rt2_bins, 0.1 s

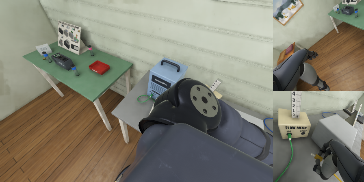R -39 -564 102, 13 -17 -98, -93 -37 -6, 2, tips 19 34 106, 18 58 108, 6 45 63, -10 43 56, -22 41 51. L 430 218 468, 0 0 -100, -100 0 0, 96, tips 15 12 123, 21 -106 124, 4 -106 125, -13 -107 122, -28 -104 102. Base. Head -58 50. Camera 91 -65 738, 34 -55 -77, -85 -53 0

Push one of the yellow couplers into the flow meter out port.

0 124 128 128 128 128 128 255 128 128 128 128 128 128 128 128 128 128 128 128 128 128 128 128 128 128 128 128 128 0 128 128 128 128 128 128 128 128 128 128 128 128 128 128 128 132 128 128 128 128
